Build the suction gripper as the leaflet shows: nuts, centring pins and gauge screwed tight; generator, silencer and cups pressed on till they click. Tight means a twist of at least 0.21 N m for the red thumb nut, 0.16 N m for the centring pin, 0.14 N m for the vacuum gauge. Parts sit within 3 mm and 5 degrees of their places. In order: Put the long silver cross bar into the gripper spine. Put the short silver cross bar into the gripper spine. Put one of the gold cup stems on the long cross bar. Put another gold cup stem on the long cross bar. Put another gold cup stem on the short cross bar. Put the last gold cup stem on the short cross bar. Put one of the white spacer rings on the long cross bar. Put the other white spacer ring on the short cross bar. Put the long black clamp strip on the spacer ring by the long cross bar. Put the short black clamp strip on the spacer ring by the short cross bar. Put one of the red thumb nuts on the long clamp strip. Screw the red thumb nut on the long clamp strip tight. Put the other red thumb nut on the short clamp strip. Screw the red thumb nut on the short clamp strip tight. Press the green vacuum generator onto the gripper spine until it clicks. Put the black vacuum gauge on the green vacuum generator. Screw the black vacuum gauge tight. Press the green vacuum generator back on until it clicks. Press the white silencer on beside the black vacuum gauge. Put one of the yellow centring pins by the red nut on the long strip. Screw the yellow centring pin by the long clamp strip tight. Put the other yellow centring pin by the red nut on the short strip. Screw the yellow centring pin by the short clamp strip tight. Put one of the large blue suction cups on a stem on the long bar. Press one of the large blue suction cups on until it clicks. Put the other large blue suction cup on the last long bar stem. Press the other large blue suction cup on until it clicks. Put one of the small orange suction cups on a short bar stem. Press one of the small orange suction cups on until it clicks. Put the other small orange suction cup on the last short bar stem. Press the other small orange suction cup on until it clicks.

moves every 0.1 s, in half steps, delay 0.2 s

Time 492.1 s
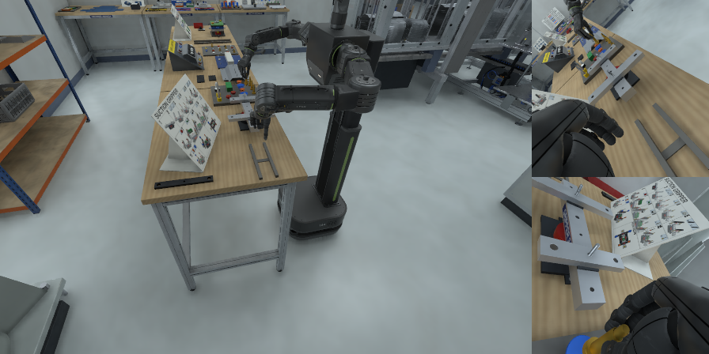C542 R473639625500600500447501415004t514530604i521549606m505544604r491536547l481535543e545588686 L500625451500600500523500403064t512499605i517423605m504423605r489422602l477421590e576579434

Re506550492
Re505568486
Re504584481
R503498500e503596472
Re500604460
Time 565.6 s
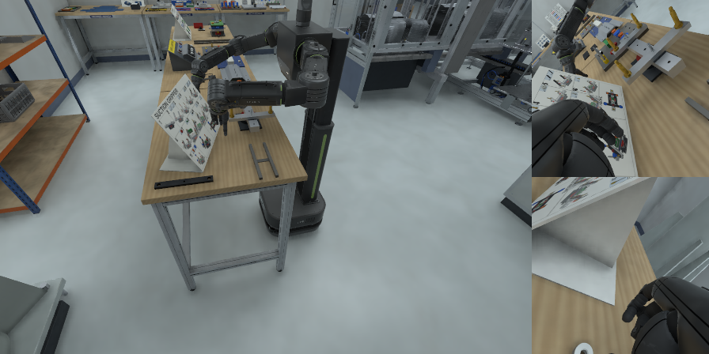C542 R405661577500600500455500411022t513515591i514563591m505537563r492534555l482533550e463605654 L463625457500600500523500403064t512499605i517423605m504423605r489422602l477421590e539579440

R503504502
R504508505
R504516505
R502520504e498504496
R502528504498500499500e499506494
R502530504
R503532502
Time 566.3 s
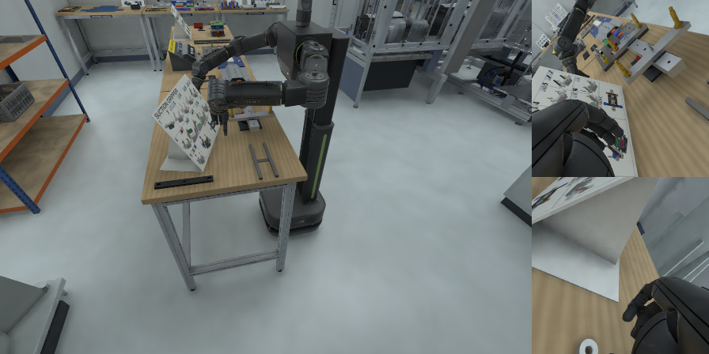C542 R405665578500600500455500411022t513515591i514563591m505537563r492534555l482533550e463606653 L463625457500600500523500403064t512499605i517423605m504423605r489422602l477421590e539579440

R503532502
R503534502
R503534502
R502532501
R502528501
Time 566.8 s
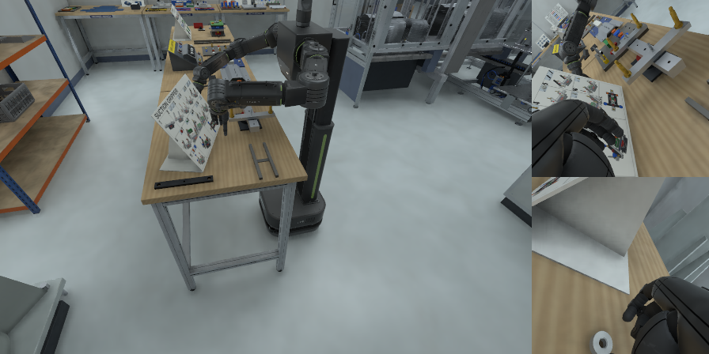C542 R405672578501600500455500410022t513515591i514563591m505537563r492534555l482533550e463609652 L463625457500600500523500403064t512499605i517423605m504423605r489422602l477421590e539579440

R502522501
R502514501
R503508502
hold
hold
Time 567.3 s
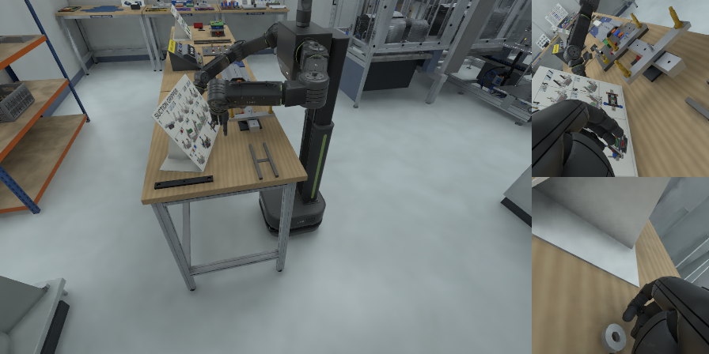C542 R405677578501600500455500411022t513515591i514563591m505537563r492534555l482533550e464611650 L463625457500600500523500403064t512499605i517423605m504423605r489422602l477421590e539579440

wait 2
R502500501
hold
R502502501
hold
R502502501
R502502501
R502502501
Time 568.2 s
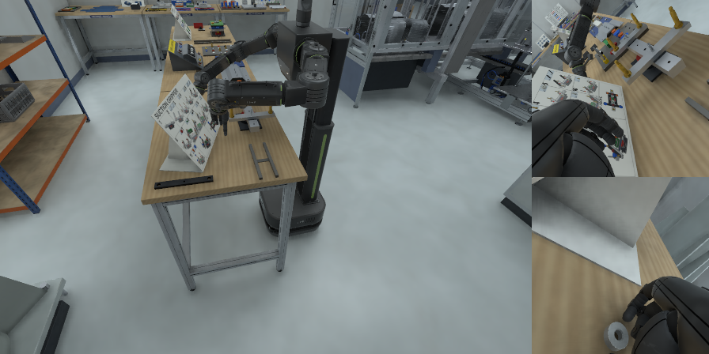C542 R405678578501600500455500411022t513515591i514563591m505537563r492534555l482533550e464611650 L463625457500600500523500403064t512499605i517423605m504423605r489422602l477421590e539579440

R503502502
hold
hold
hold
Rt500502500i500497500
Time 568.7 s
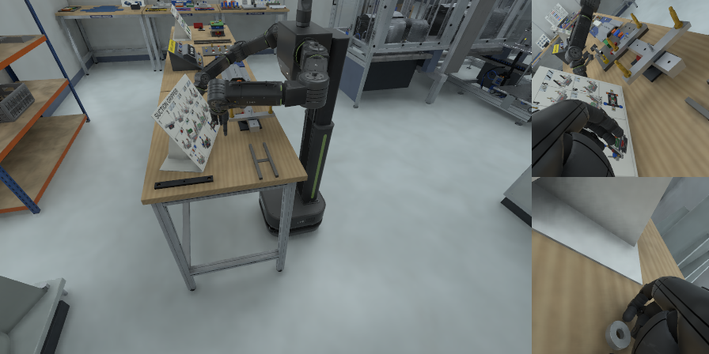C542 R406678578500600500455500411022t513515591i514563591m505537563r492534555l482533550e464612650 L463625457500600500523500403064t512499605i517423605m504423605r489422602l477421590e539579440

Rt500505500i500495500
hold
Rt501504500i501495500
Ri501495500
Rt501502500i501495500
Rt500502500i500495500
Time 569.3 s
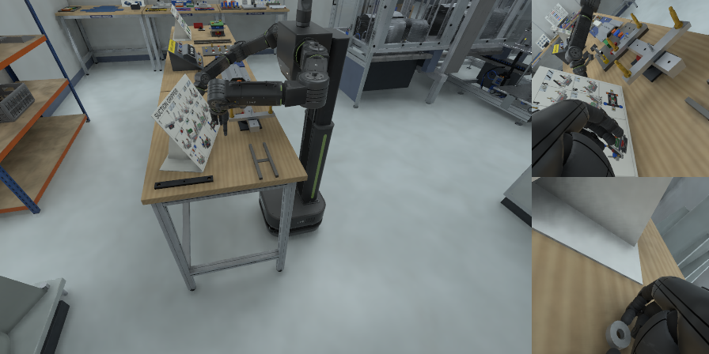C542 R406678578500600500455500411013t514520591i515557591m505537563r492534555l482533550e464612650 L463625457500600500523500403064t512499605i517423605m504423605r489422602l477421590e539579440

Rt500503500i500495500
R502500501t500500499i500499499
Rt500503498i501497498m500500498r500501499l500500499
R502502501m500500497r500500497l501500498
R502502501t500504499i500496499
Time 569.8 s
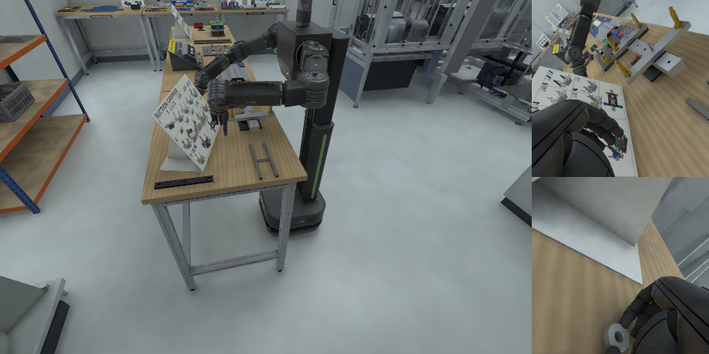C542 R406678578500600500455500411011t514521590i515553591m505537562r492534555l482533550e464612650 L463625457500600500523500403064t512499605i517423605m504423605r489422602l477421590e539579440

R502502501i500495499m500500497r500500498l501500498
R502502501m500500497r500500498l500500498
Rr500500498
Rm500500497r500500498l500500498
hold
hold
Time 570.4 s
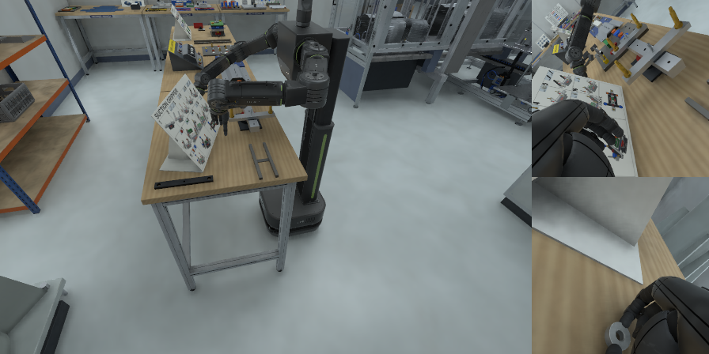C542 R405679578500600500455500411009t514523590i515553591m505537556r492534550l482533545e464612650 L463625457500600500523500403064t512499605i517423605m504423605r489422602l477421590e539579440

Rm500501498r500501498l500501499
hold
R502500501
hold
hold
R502502501
hold
hold
R503500502
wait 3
R502492501
R502484501
R500478503
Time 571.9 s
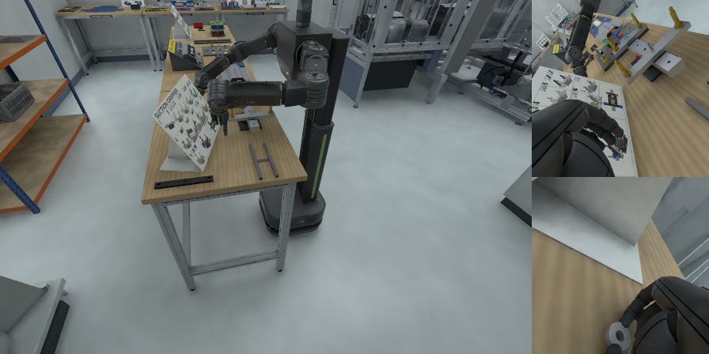C542 R406678578501600500455500411010t514523591i515554592m505538554r492535549l482534544e464612650 L463625457500600500523500403064t512499605i517423605m504423605r489422602l477421590e539579440

R502476504
R502476504
R502476501
R501476498
R501476498
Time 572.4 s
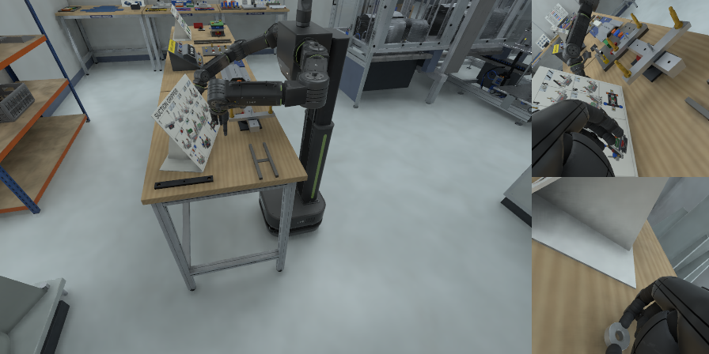C542 R406674578500600500455500411010t514523591i515554592m505538554r492535549l482534544e464610652 L463625457500600500523500403064t512499605i517423605m504423605r489422602l477421590e539579440

hold
hold
hold
hold
R503484502
R505468504500498500500
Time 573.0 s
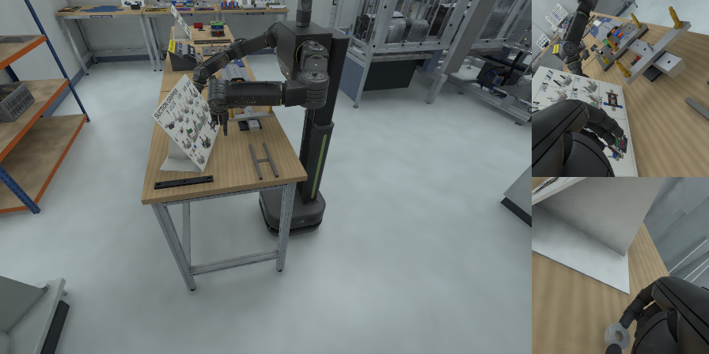C542 R405671578500600500455500411010t514523591i515554592m505538554r492535549l482534544e463609652 L463625457500600500523500403064t512499605i517423605m504423605r489422602l477421590e539579440

R508446506499496502500
R515430506500492500500
R521416508500490500500
R528410509500488500500e501458526
R538410506500484500500
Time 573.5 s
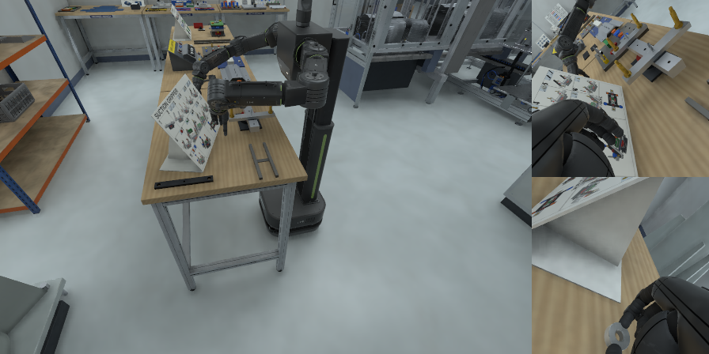C542 R407660578500600500459500409010t514523591i515554592m505538554r492535549l482534544e464604656 L463625457500600500523500403064t512499605i517423605m504423605r489422602l477421590e539579440

R552416504500482500500
R568422499501478498500
R584424495500476497500
R593432490500474497500
R598440486498474499500
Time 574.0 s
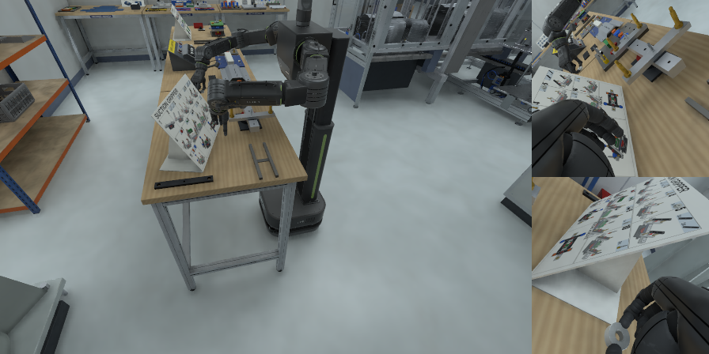C542 R419642579499600500471500404010t514523591i515554592m505538554r492535549l482534544e466596663 L463625457500600500523500403064t512499605i517423605m504423605r489422602l477421590e539579440

R597456480500474500500
R594470475501474498500
R591484468501474498500
R590492460500474497500e486500485
R590498450500474497500e480504473
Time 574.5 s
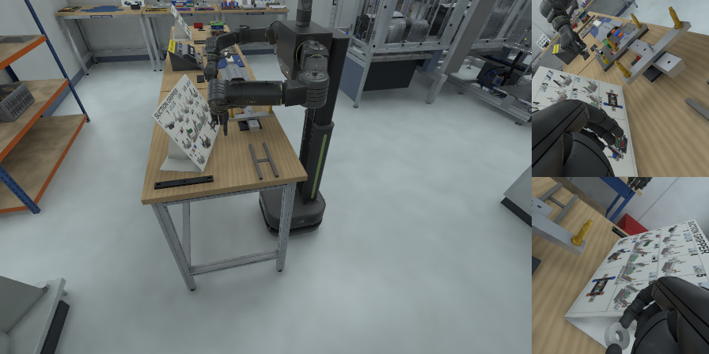C542 R439633574499600500490500401010t514523591i515553592m505538554r492535549l482534544e467594666 L463625457500600500523500403064t512499605i517423605m504423605r489422602l477421590e539579440

R589502442498476499500e473508462
R591502436498476499500
R592502431500478500500
R588500429500478500500i501495497r500501499l500501499
R586500429500480500500
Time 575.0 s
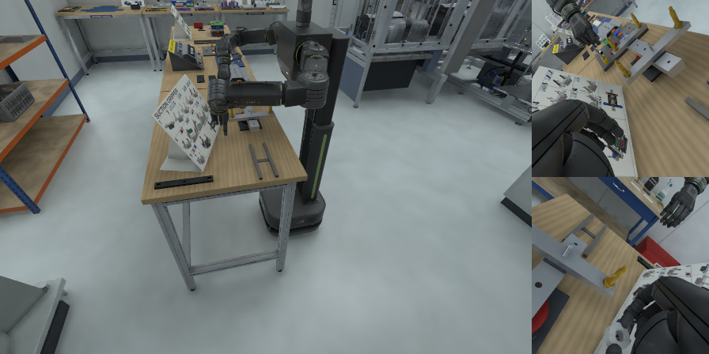C542 R458633561500600500508500400010t514523591i515553592m505538554r492535549l482534544e462595658 L463625457500600500523500403064t512499605i517423605m504423605r489422602l477421590e539579440

R584506428498484499500
R584512428498486499500
R584520428498488496500
R580528430496490495500
R563536442
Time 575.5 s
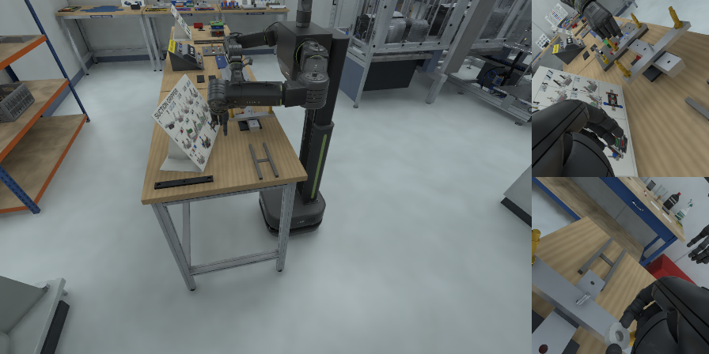C542 R476635545500600500520500402010t514523591i515553591m505538554r492535548l482535543e455600640 L463625457500600500523500403064t512499605i517423605m504423605r489422602l477421590e539579440

R543540460
R524540478
R513538492
R506526499
hold
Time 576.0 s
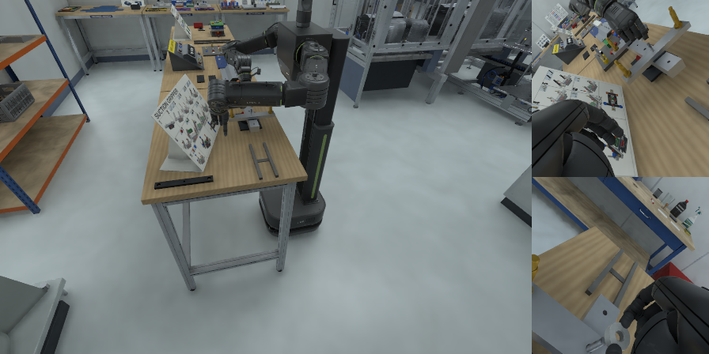C542 R485643536502600499522498403010t514523591i515553591m505538554r492535548l482535543e455607629 L463625456500600500523500403064t512499605i517423605m504423605r489422602l477421590e539579440

hold
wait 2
R502500501
R501500498503498502500
hold
R501502498
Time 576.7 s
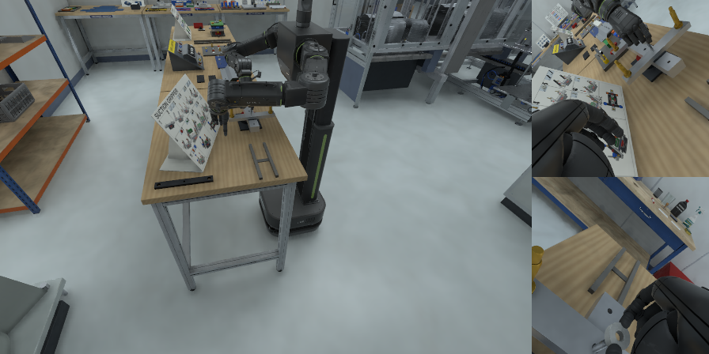C542 R485645536502600499522498403010t514523591i515553591m505538554r492535548l482535543e455608629 L463625457500600500523500403064t512499605i517423605m504423605r489422602l477421590e539579440

R502504501
R503506502
R502508504
R503508502
R502508501
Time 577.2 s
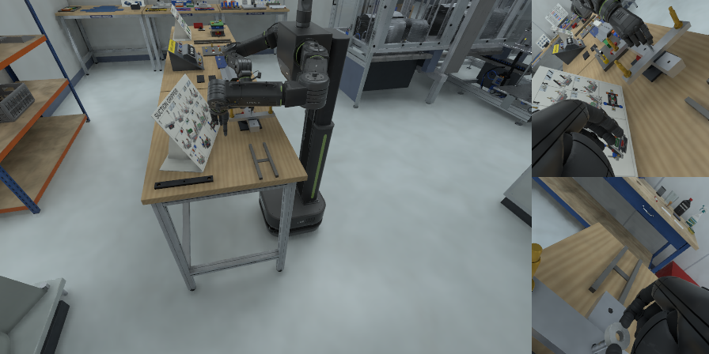C542 R485646535501600500523500403010t514523591i515553591m505538554r492535548l482535543e455609628 L463625456500600500523500403064t512499605i517423605m504423605r489422602l477421590e539579440

R502508501
R502498501
hold
R502496501
hold
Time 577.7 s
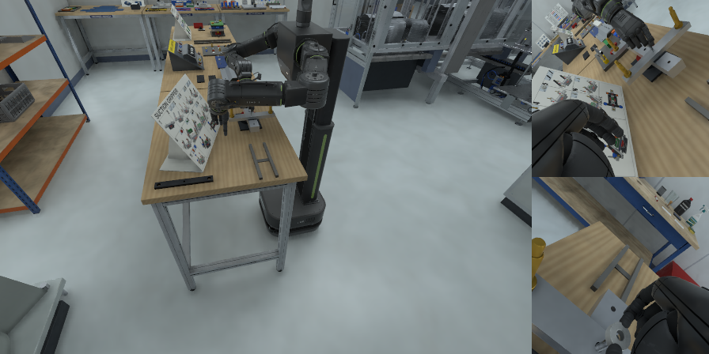C542 R485647535501600500523500403010t514523590i515553591m505538554r492535548l482535543e455609628 L463625457500600500523500403064t512499605i517423605m504423605r489422602l477421590e539579440

hold
hold
hold
R501500506498500499500
R500500507497500498500
R500498507495500496500
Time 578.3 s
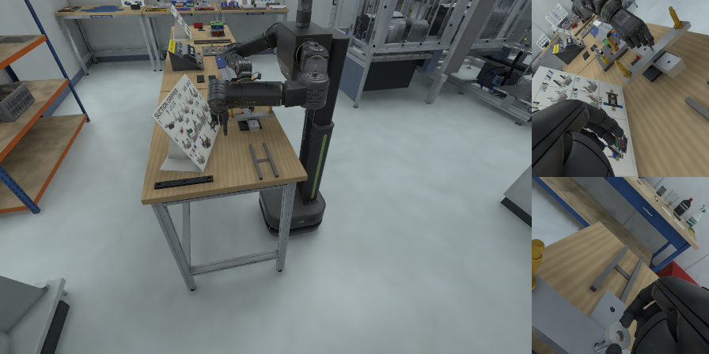C542 R485647535501600500523500403010t514523591i515553591m505538554r492535548l482535543e455609628 L463625456500600500523500403064t512499605i517423605m504423605r489422602l477421590e539579440

R501498506
R502500504
hold
R503504502
R503506502
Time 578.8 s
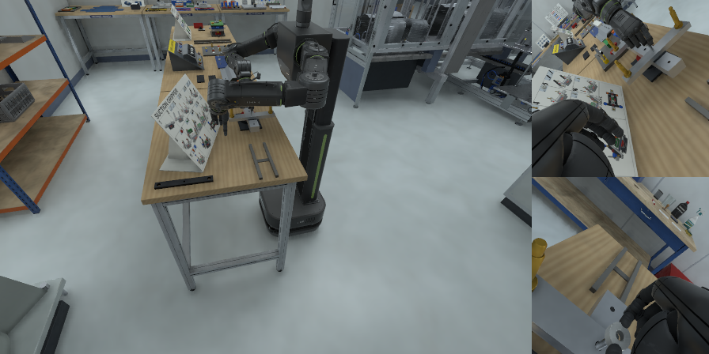C542 R484647536503600498523497403010t514523591i515553591m505538554r492535548l482535543e456610630 L463625457500600500523500403064t512499605i517423605m504423605r489422602l477421590e539579440

R503508502
R502510504
R500510503
R500510503
R500508503
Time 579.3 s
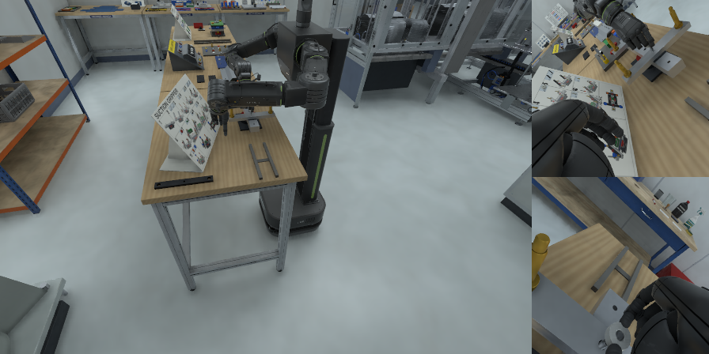C542 R485649536503600498523497403010t514523591i515553591m505538554r492535548l482535543e456611630 L463625456500600500523500403064t512499605i517423605m504423605r489422602l477421590e539579440

R502508504
R502508504
R502508504
R499508504
R500510503
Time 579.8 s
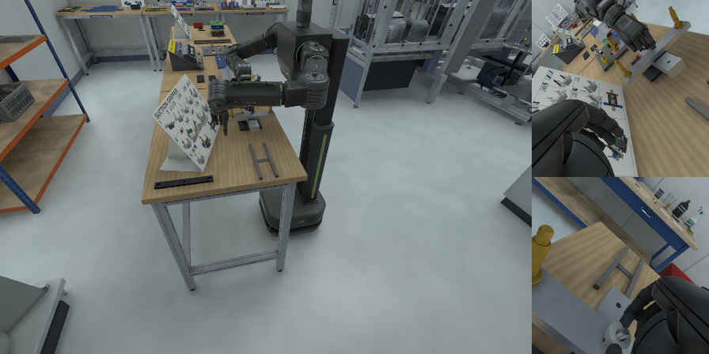C542 R485651536503600498523497403010t514523591i515554591m505538554r492535548l482535543e457612631 L463625456500600500523500403064t512499605i517423605m504423605r489422602l477421590e539579440

R500510503
R502496504
hold
hold
hold
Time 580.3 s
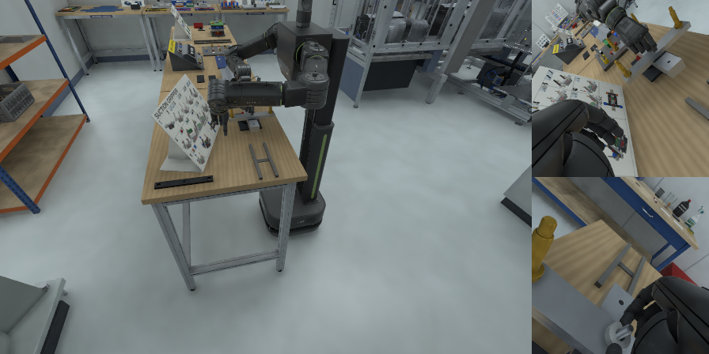C542 R484652536503600498523498403010t514523590i515554591m505538554r492535548l482535543e457612631 L463625456500600500523500403064t512499605i517423605m504423605r489422602l477421590e539579440

hold
hold
Rt500501499i501497499
Rt500499500i500499500
Ri500501500
Rt500498500i500502500
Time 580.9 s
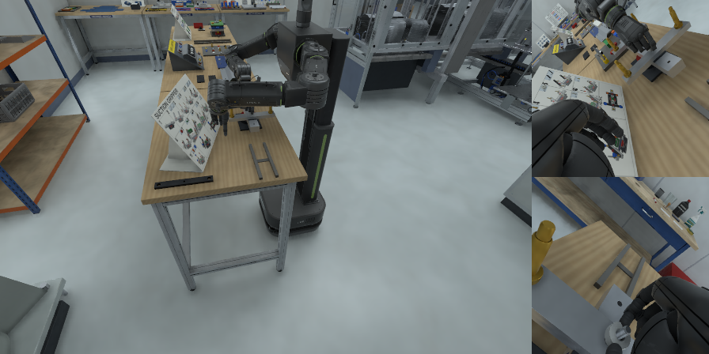C542 R484651536503600498523498403010t514523590i515554592m505538554r492535548l482535543e457612631 L463625456500600500523500403064t512499605i517423605m504423605r489422602l477421590e539579440

Rt500497500i500502499
Rt500497500i500502500
Rt499494501i499507500m500499503r500499502l500500501
Rt499495500m500500505r500497503l500500503
Rm500500505r500499505l500499503
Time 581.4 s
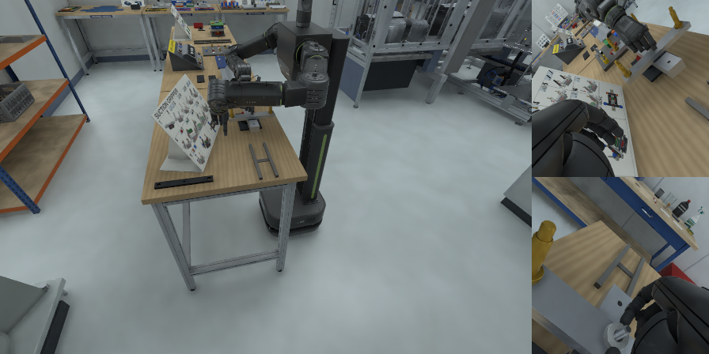C542 R484651536503600498523497403016t514519591i514558591m505537555r492535548l482535544e457612631 L463625457500600500523500403064t512499605i517423605m504423605r489422602l477421590e539579440

Rm500500505l501497503
Rr500500502l501498503
Rm500499503r500500502l500499503
hold
Rm500500501r500500502l500500501
Rl500500501
